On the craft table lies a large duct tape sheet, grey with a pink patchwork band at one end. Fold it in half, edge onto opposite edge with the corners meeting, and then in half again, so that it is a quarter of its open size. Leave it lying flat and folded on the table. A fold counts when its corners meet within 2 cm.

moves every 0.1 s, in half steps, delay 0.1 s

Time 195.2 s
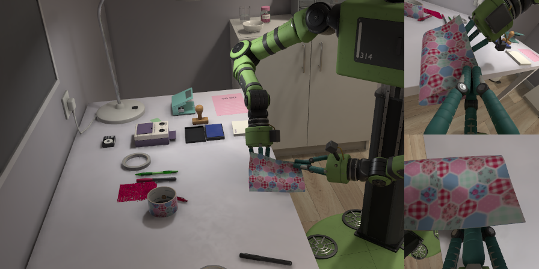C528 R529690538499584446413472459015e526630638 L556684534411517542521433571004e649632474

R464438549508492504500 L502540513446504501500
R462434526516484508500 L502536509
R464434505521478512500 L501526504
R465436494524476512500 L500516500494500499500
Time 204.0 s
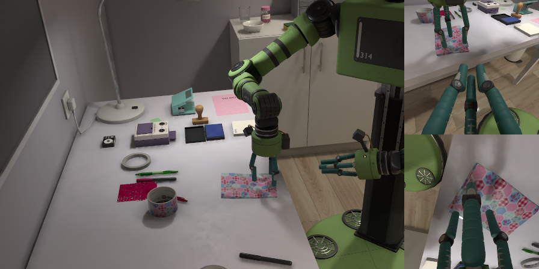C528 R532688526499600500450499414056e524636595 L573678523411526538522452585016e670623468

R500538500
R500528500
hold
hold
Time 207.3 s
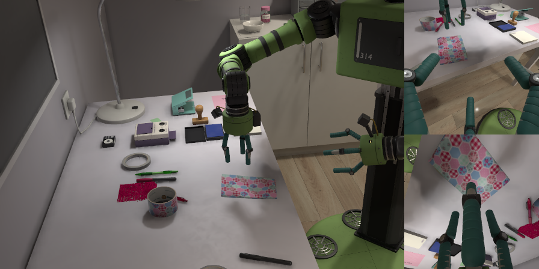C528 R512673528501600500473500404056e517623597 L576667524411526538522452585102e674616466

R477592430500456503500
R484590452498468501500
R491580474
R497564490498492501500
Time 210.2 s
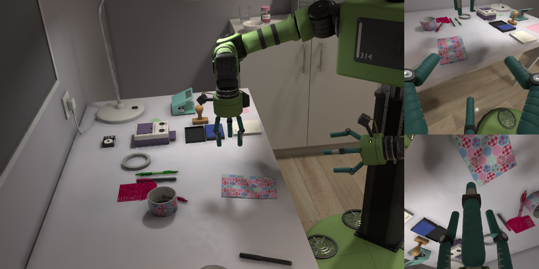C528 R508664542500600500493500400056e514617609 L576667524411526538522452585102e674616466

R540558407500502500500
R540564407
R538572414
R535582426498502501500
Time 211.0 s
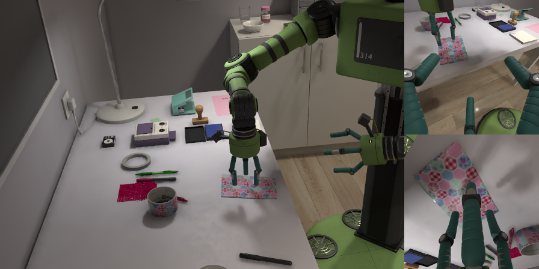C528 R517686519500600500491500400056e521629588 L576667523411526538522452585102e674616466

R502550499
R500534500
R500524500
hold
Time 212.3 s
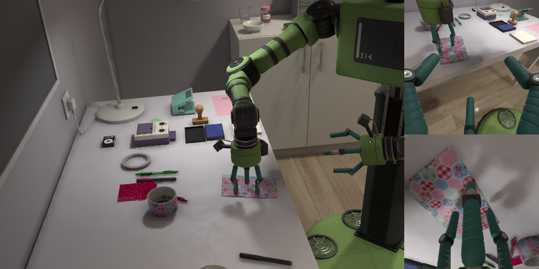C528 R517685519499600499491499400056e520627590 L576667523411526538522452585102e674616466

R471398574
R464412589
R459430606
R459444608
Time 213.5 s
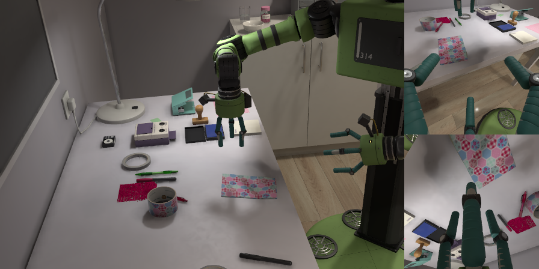C528 R508663543499600500491500400056e514617612 L576667524411526538522452585102e674616466

hold
hold
hold
hold
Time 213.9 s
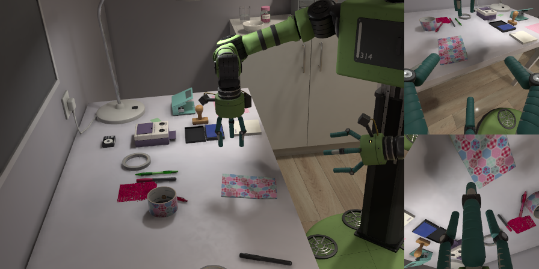C528 R508663543500600500491500400056e514617612 L576667524411526538522452585102e674616466

hold
hold
hold
hold
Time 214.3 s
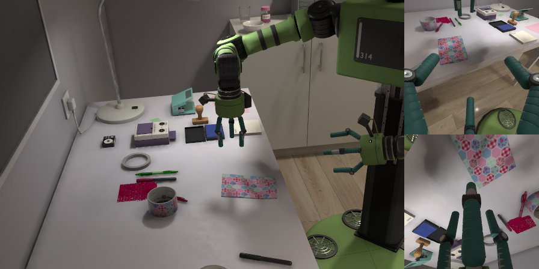C528 R508663543499600500491500400056e514617612 L576667524411526538522452585102e674616466

done
